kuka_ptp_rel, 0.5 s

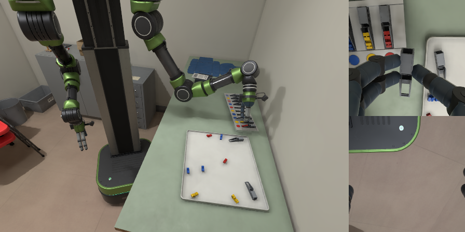R joints -4 -46 121 0 -105 -2, 116 -214 652, 15 3 -99, 98 9 15, 126, tips 0 -75 146, 12 74 147, -12 74 147. L joints 59 27 99 42 -109 111, 411 649 925, 5 11 -99, 90 -44 0, 11, tips 0 14 145, 12 -15 146, -12 -14 146. Torso joints 557. Base. Camera 1002 104 1476, -76 22 -62, 25 97 3

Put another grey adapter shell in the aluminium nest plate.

R: PTP_REL {A1 0.16, A2 0.01, A3 -0.01, A4 -0.07, A5 0.00, A6 -0.17}
L: PTP_REL {A1 10.72, A2 3.88, A3 -12.27, A4 -2.23, A5 1.76, A6 -7.08}
L: GRIP(0.0)
